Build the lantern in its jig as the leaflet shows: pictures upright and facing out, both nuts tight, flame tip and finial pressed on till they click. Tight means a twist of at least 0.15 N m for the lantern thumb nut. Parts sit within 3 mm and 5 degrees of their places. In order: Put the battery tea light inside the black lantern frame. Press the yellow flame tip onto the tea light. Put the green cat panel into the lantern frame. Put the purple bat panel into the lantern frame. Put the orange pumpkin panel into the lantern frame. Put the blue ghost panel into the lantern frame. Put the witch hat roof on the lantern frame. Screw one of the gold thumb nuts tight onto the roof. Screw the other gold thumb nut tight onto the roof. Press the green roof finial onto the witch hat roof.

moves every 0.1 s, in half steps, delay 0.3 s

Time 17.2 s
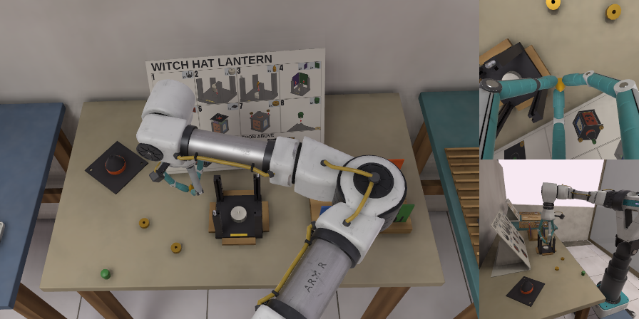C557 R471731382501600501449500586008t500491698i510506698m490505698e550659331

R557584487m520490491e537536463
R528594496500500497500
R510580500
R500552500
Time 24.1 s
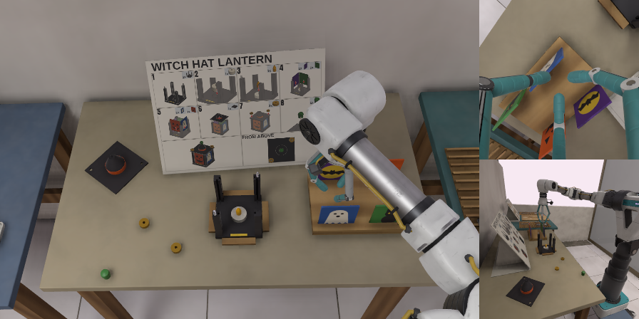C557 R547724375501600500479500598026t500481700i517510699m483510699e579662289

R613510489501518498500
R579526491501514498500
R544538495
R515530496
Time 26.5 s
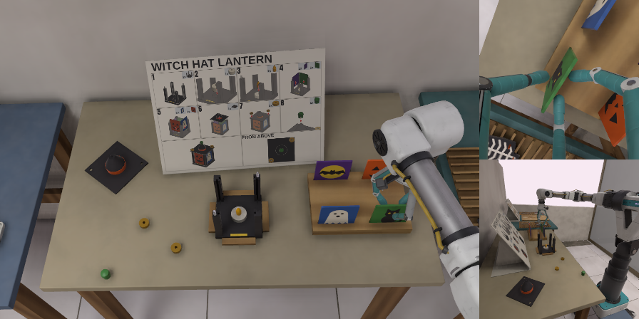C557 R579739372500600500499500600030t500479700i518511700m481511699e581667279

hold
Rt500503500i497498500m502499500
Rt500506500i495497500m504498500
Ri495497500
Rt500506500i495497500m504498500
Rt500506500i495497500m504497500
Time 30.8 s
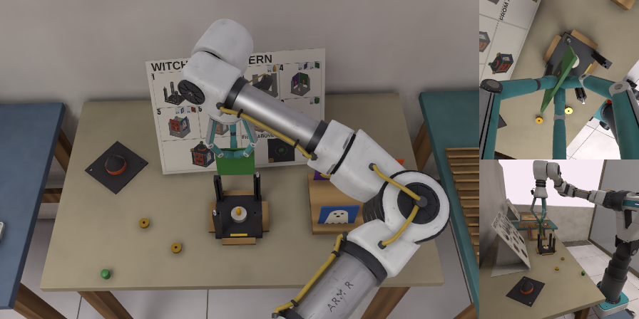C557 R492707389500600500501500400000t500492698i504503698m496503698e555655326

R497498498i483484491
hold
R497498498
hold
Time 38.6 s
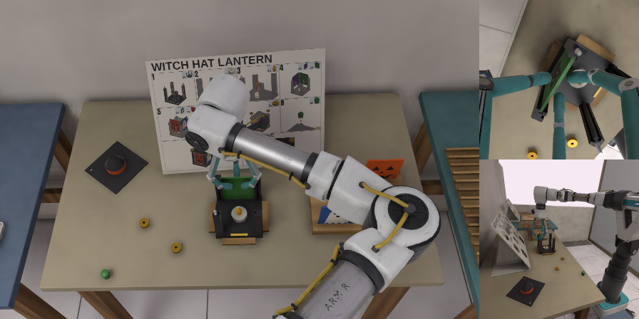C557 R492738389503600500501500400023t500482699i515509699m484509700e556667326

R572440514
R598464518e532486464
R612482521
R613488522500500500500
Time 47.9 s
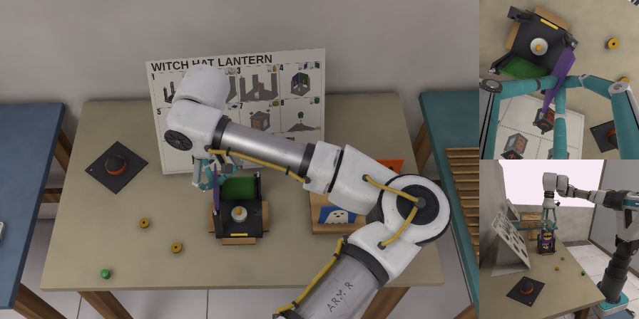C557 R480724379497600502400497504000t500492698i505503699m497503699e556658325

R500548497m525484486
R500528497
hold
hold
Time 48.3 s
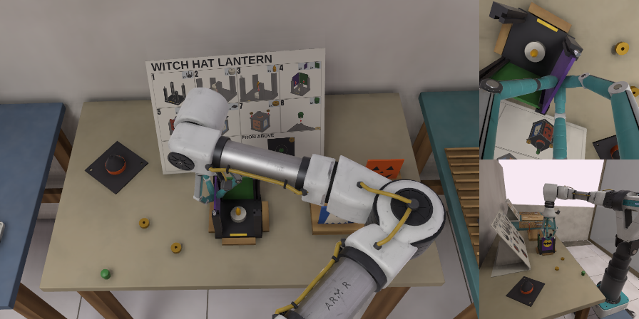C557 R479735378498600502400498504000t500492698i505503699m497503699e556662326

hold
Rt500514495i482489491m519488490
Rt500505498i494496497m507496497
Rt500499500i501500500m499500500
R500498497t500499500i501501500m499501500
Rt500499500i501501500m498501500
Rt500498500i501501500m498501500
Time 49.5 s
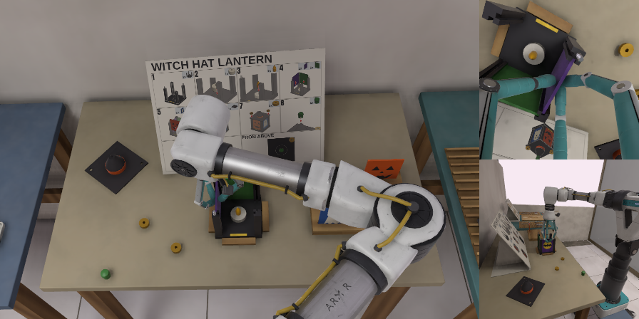C557 R479738378498600503400497504011t500486699i509506699m492507700e557664325

hold
R498492499
R498472499
R502448501
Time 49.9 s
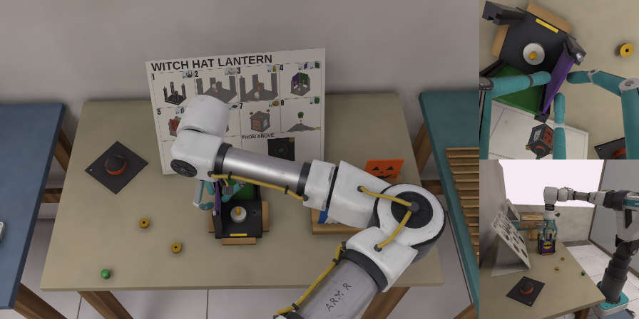C557 R479738378498600503400497504024t500482700i516509699m484510699e557664325

R522422507500508500500
R549412511498520499500e523462472
R583428519498536499500e531468461
R606456524498548499500
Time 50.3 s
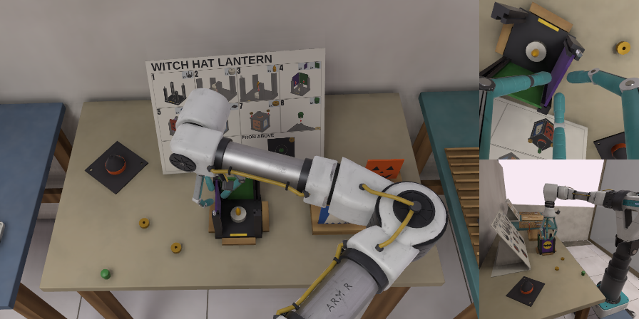C557 R480732379497600503400497504024t500482700i516509699m484510699e557662325

R621480528498554499500
R624490528498556499500
R624494528498556499500
R625496526500556497500
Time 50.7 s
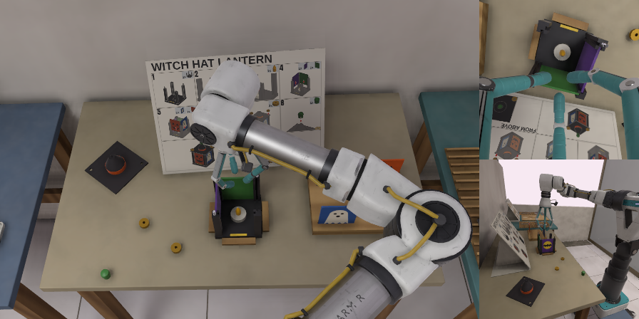C557 R499721383498600502405498532024t500482700i516509699m484510699e564657316

R624496528500556497500e523504465
R623496529501556498500e517502473
R622496531500556500500e513500480
R620496530500556500500e509500484
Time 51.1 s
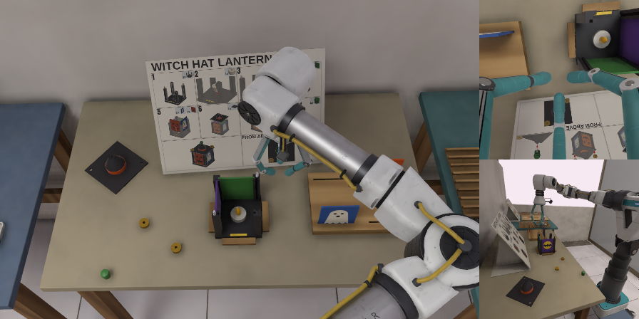C557 R522720388499600502422498563024t500482700i516509699m484510699e569659309

R626496529498556499500
R630498529500556497500
R629500528500556497500
R624502528501556498500
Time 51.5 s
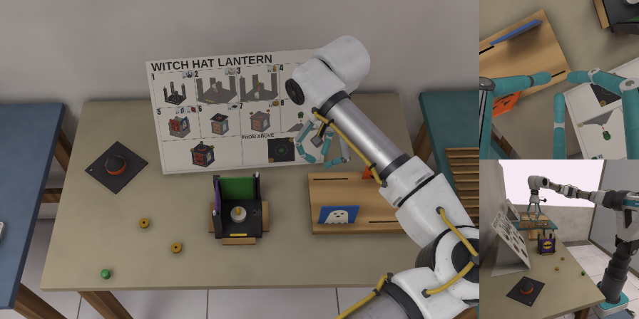C557 R545720394499600501449499586024t500482700i516509699m484510699e571658305

R617508527501554498500
R610516527501550498500e483502532
R579530521500536497500
R544538511501522498500
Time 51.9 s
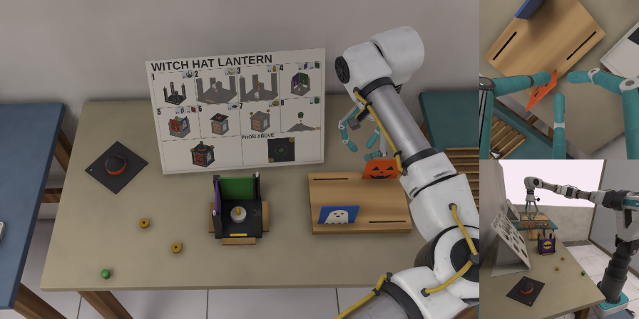C557 R568721399499600500482500598024t500482700i516509699m484510699e570659307

R515530504
hold
hold
hold
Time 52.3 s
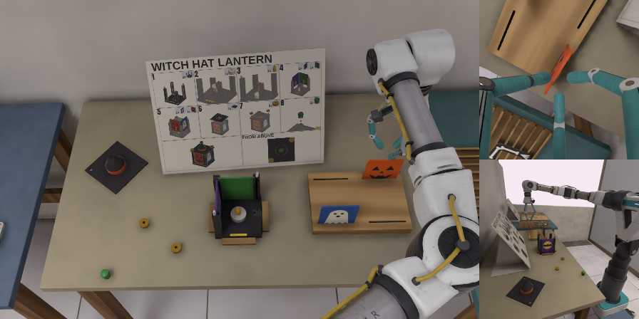C557 R579727402500600500500500600024t500482700i516509699m484510699e568661310

hold
hold
R495512496t500497500i503502500m498501500
R494526495498500499500
R494538495m498501500
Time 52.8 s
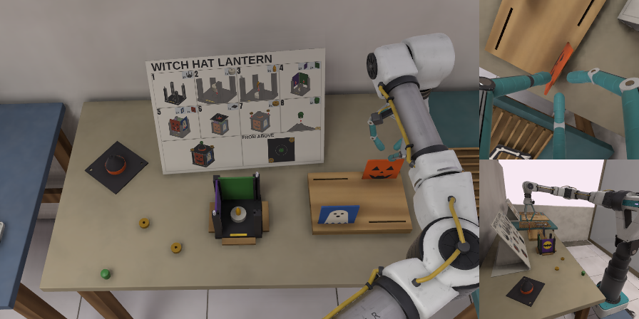C557 R579728403500600501500499600024t500482700i516509699m484510699e569661310

R495540496
R495536496
R497528498
R497514498
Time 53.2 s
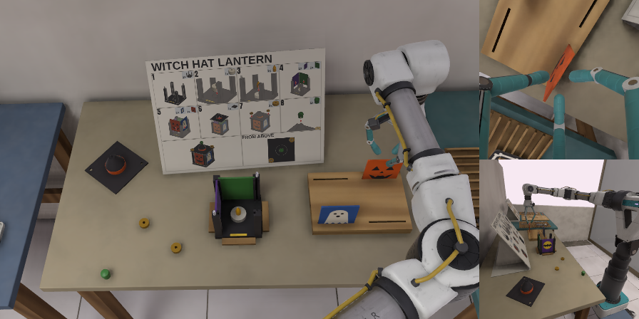C557 R579734402500600500499500600030t500479700i519511699m482511700e569663310

hold
hold
hold
Rt500505500i496498500m504497500
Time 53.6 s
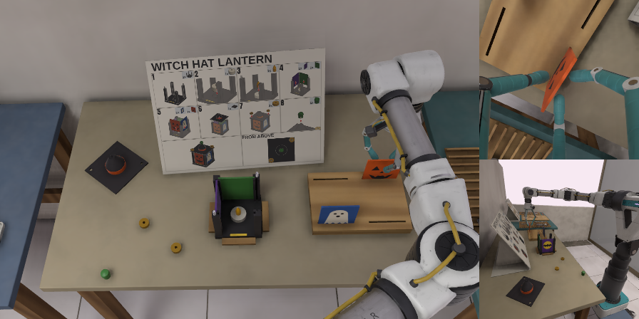C557 R579738402500600500499500600030t500479700i519511699m482511700e569665310

hold
Rt500505500m504497500
Rt500505500i496498500m504498500
Rt500505500i496498500m504498500
Rt500505500m504498500
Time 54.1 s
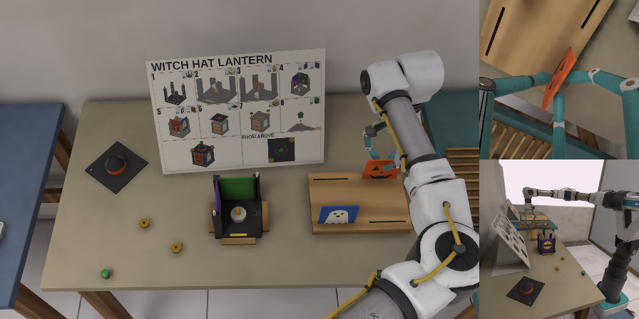C557 R579738402500600500499500600022t500483700i516509699m485508700e569665310

Rt500505500i497498500m504498500
Rt500505500i497498500m504498500
Rt500506500i497498500m504497500
Rt500500499i496498501m500499500
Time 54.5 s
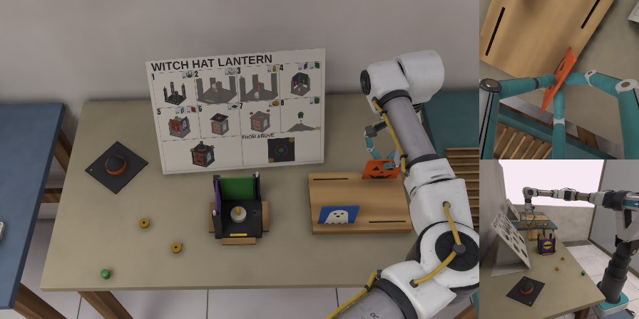C557 R579738402500600500500500600011t500489700i512507699m490506700e569665310

R497488498i496497500
R498468499i495497500
R488444496i499498499m502499499
R468424489t500509497i491494496m511493496e500474497
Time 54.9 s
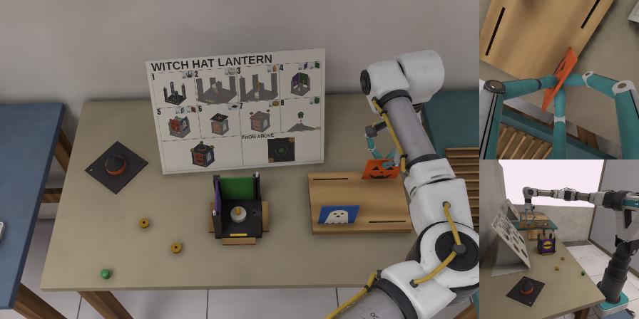C557 R579738402500600500500500600007t500490700i508505700m491506700e569665310

R444424478t500517494i483489491m520488491e506476485
R419434465t500522491i476485487m524485488e512480477
R402450454i478485488m521486489e515488474
R391456452m520485489e512488477
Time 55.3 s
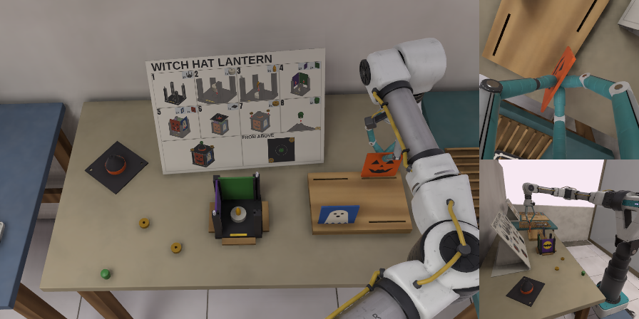C557 R576729402500600500500500600002t500491699i505504699m495504699e569662309

R387458451i479484488
R384458448
R384460451
R383462456i477485488m522486488
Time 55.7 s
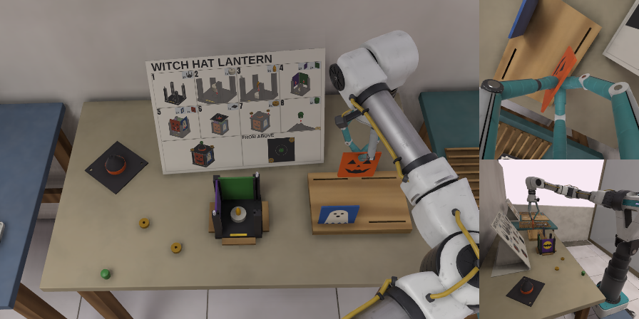C557 R556719393501600500500500600000t500493698i504504698m496504698e572658303

R384466458
R385466457e493486512
R386466452e490480513
R385464450e486478519
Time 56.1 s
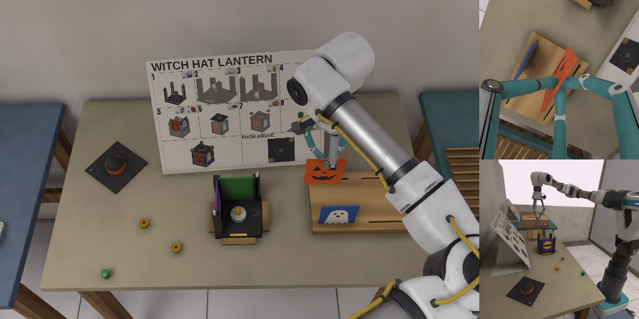C557 R537713386501600500500500600000t500493698i504504698m496504698e572657303

R385462450e485476524
R385466447
R388470449
R391474452t500519492
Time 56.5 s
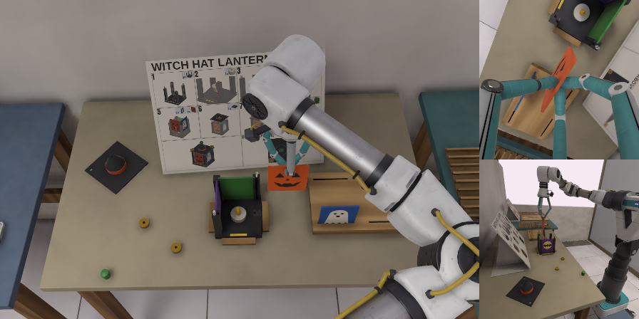C557 R517707378501600501500499600000t500493698i504504698m496504698e570653306

R413490460
R446514475
R477528488
hold
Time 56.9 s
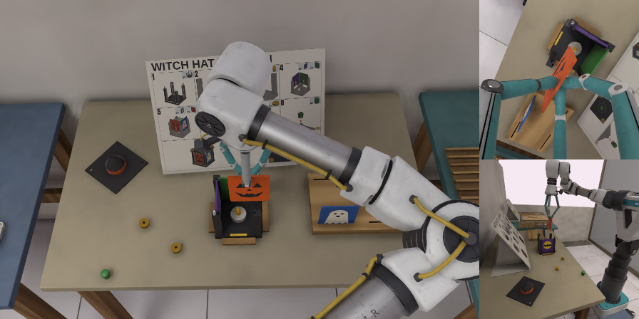C557 R497702370501600500500500600000t500493698i504504698m496504698e566649312

R498506499500500503500
hold
hold
R495508496
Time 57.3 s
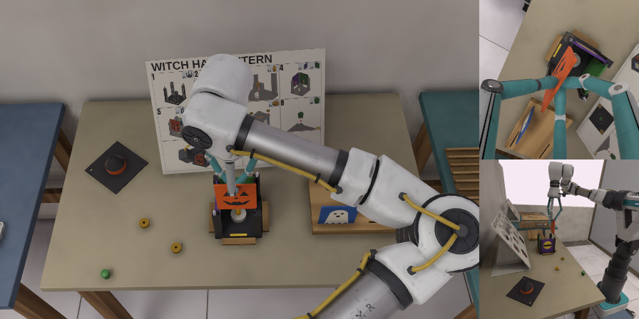C557 R492706368500600500500500600000t500493698i504504698m496504698e564650314

R491518496500500497500
R491522496e498504503
R494518498e500504500
R497510498e504500495
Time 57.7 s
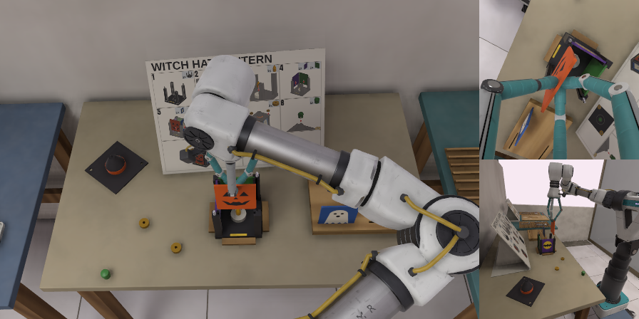C557 R492708367500600500500500600000t500493698i504504698m496504698e564651314

Re504504495
hold
hold
hold
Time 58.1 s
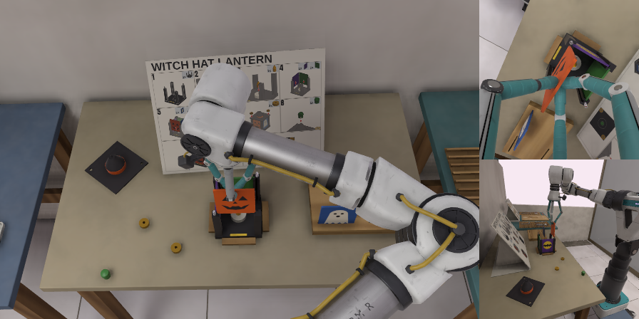C557 R491710367501600500499500600000t500493698i504504698m496504698e564650315

hold
R498498499
R497502500
R497506500
R498510499
R500512497
R500512497
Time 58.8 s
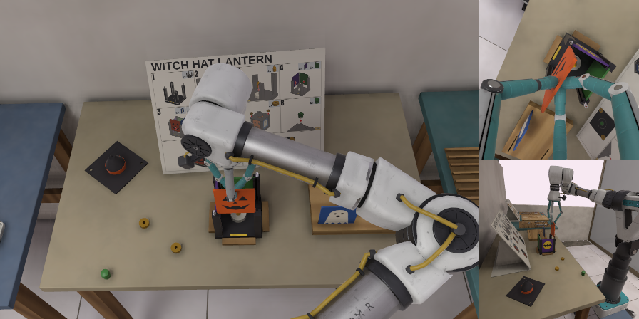C557 R491711368501600500499500600000t500493698i504504698m496504698e564651315

R497510498
hold
hold
hold
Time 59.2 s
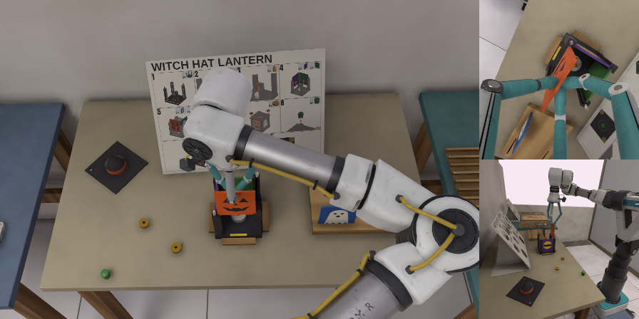C557 R491713368501600500499500600000t500493698i504504698m496504698e564652315

R498518499
R497542500
R498564499
R498570496
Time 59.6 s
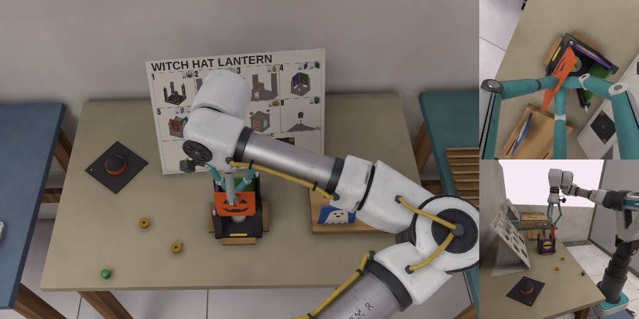C557 R491714368501600500499500600000t500493698i504504698m496504698e564652315

R499572494
R499570494503498500500
R500560497e502522497
R497546498
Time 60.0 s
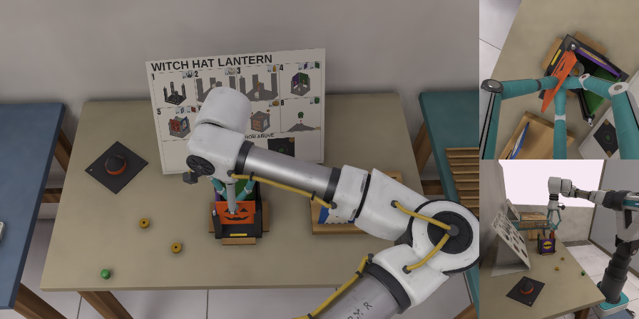C557 R491727368501600499499501600000t500493698i504504698m496504698e565658315

R497526498
R497512498500500500500
hold
hold
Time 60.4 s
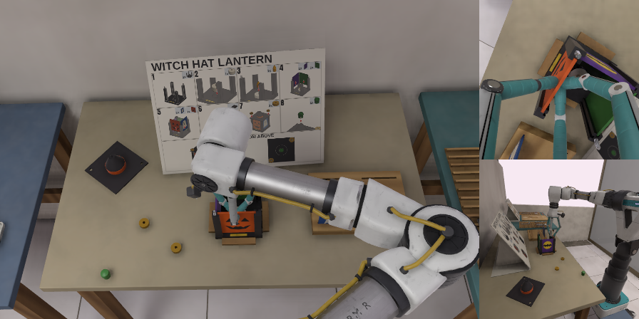C557 R491736368501600500499500600000t500493698i504504698m496504698e565661315

Rt500514495i483488492m517489492
R500498497t500505499i494496498m506496498
Rt500499500i501500500m499500500
Rt500499500i501501500m499501500
Rt500499499i501501499m498501499
Rt500498500i502501500m498501500
Rt500494500i506503500m494502500
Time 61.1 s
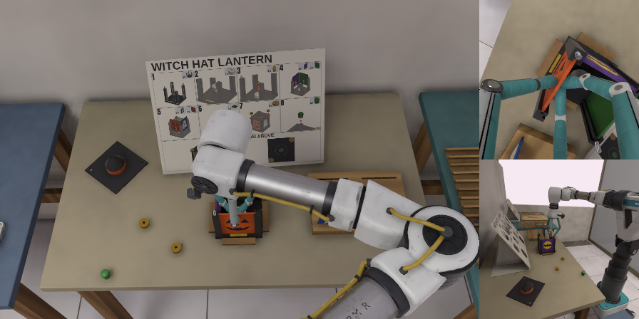C557 R491737368501600500499500600003t500491699i505505699m495505699e565662315

Rt500491501i510504501m491503501
Rt500494501
Ri505501501
Ri501500500
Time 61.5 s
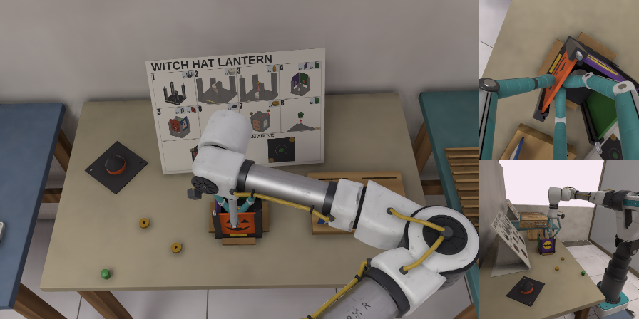C557 R491737367501600500499500600015t500485699i511508699m489508699e565662315

hold
R498490499
R497470498t500499500
R501444498
R528428503
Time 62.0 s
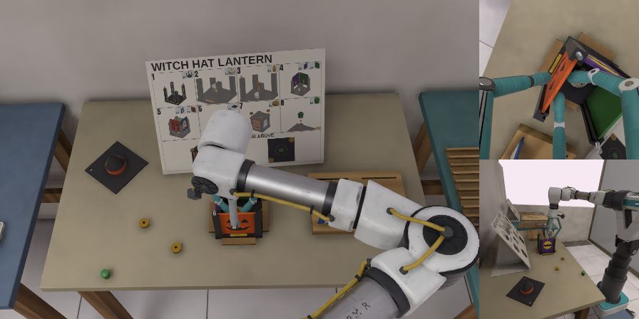C557 R491737367501600500499500600023t500482700i516509700m485509699e565662315

R561426508
R597446510
R619466511
R628480508e542504424
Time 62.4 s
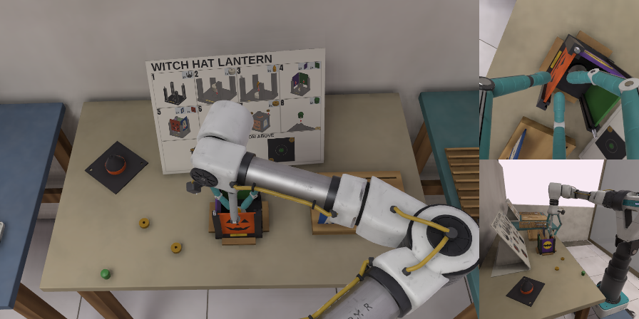C557 R494728368501600500499500600023t500481700i515509699m485509699e567658311

R631484508500502500500
R630488507
R630496509
R626504509
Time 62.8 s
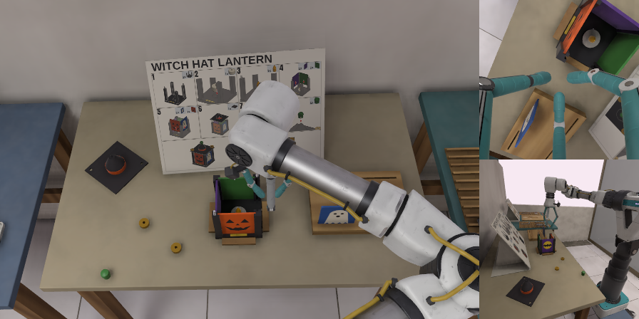C557 R516722370500600500499500600023t500481700i515509699m485509699e575658298

R617514507
R585528503
R550540500
R520532497
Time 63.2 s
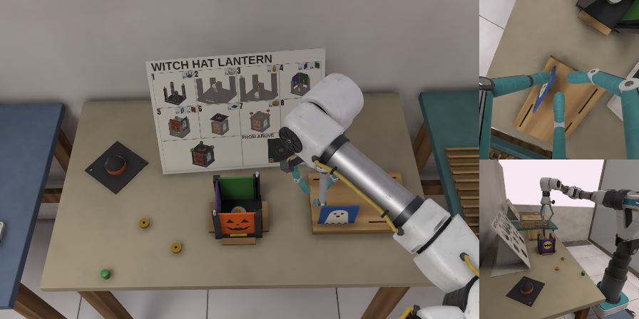C557 R540722372500600500499500600023t500481700i515509699m485509699e579661288

hold
hold
hold
R497512500t500498500i503501500m497501500
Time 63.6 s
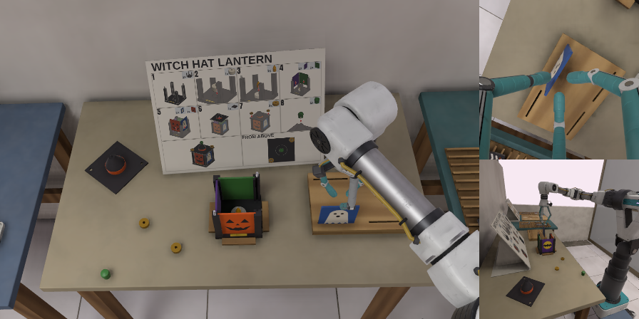C557 R549728372500600500499500600024t500481700i515509699m485509699e580663285

R499528502t500497500m497502500
R499542502
R497542500502500501500
R497536498
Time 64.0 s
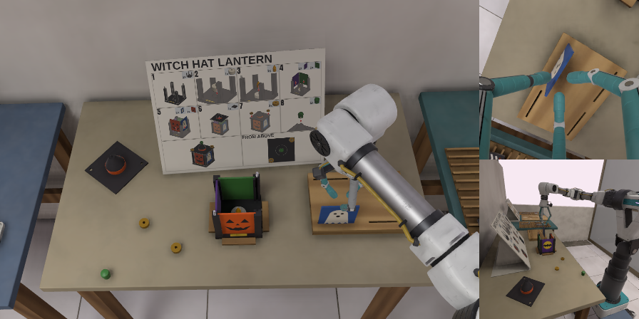C557 R549730372501600500499500600026t500480700i517510699m483510699e580663286

R498528499
R500516497500500500500
hold
hold
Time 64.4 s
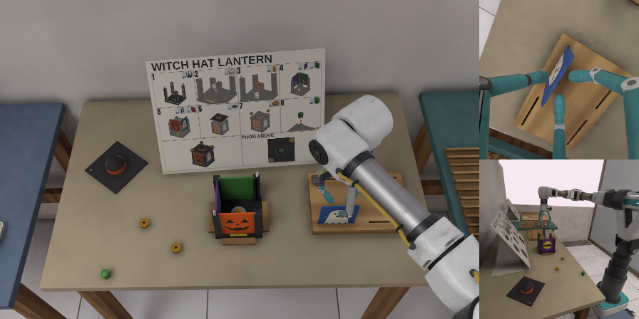C557 R549737372500600501499499600030t500478700i518510699m482511699e580665285

hold
Rt500505500i496498500m504497500
hold
Rt500505500i496498500
Rt500505500i496498500m504498500
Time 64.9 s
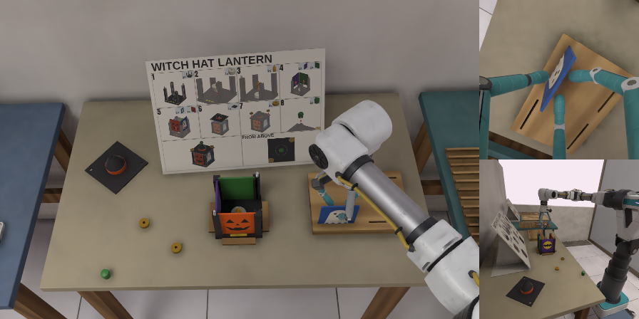C557 R549739372500600500499500600030t500478700i518510699m482511699e580665285

Rt500505500i496498500m504498500
Rt500505500i496498500m504498500
Rt500505500i496497500m504498500
Rt500505500i496497500m504498500
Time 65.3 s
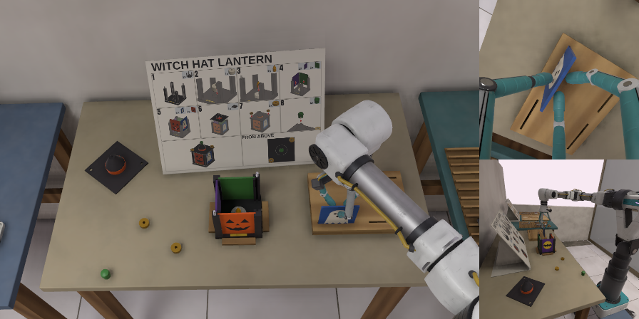C557 R549739372500600500499500600017t500486700i513508699m487508699e580665285

Rt500505500i496497500m504498500
Rt500500499i500499500m504497500
R497488498m504497500
R497470498t500500499i501500499m504496499
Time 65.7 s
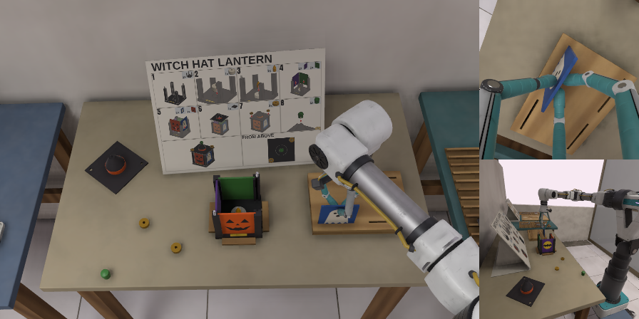C557 R549739372500600500499500600008t500491700i509505700m491506699e580665285

R491446498500494500500t500504499i495497498m503497498
R481424498500484500500t500513496i485492494m512492494
R460414503500464500500t500520492i477487489m520487489
R432416507500438500500t500522491i477486489m523485488
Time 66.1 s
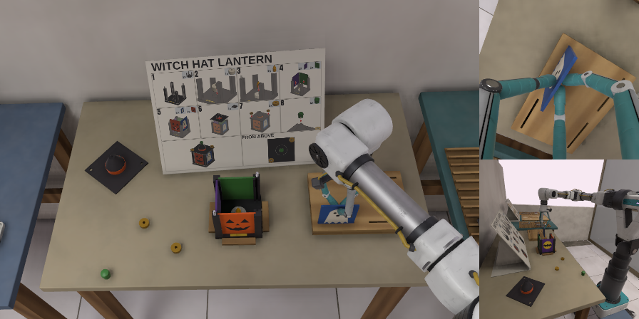C557 R549737372500600500499500600006t500489699i509505700m495504700e580665285

R412424512498418499500i479485489m523484487e481474553
R402430512498406499500t500519492i478485488
R397432511498402499500m522484488
R397434508500402500500
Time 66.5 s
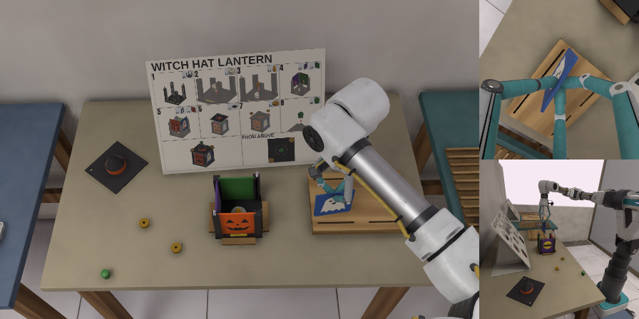C557 R543723373500600501479499598000t500492699i504504698m496504699e579662289

R394436508500402500500
R392438512500402500500
R393450513500406500500e457474565
R403470510500412500500e462484554
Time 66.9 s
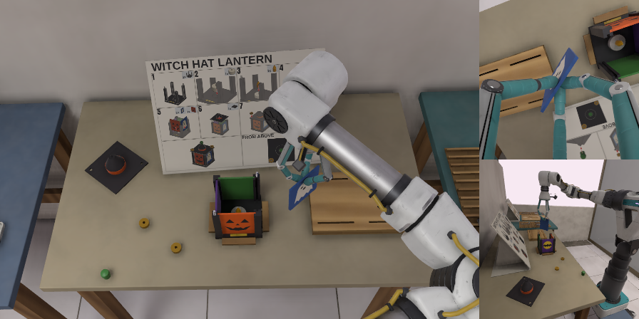C557 R523710376500600500422500563000t500492699i504504698m496503699e572656303

R428498506499434502500e471492539
R462524501499462502500e491512516
R489530502
hold
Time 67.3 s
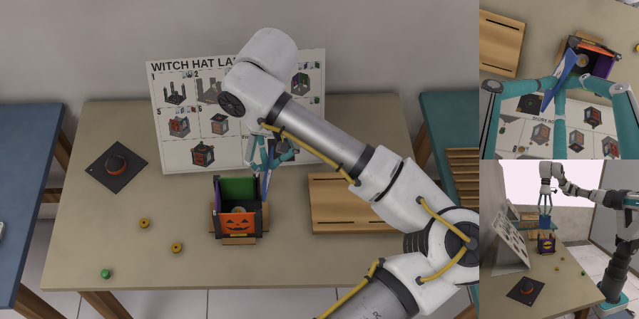C557 R505702378500600500400500510000t500492699i504504698m496503699e564652314

hold
hold
R498512499497498498500
R502526501492498497500
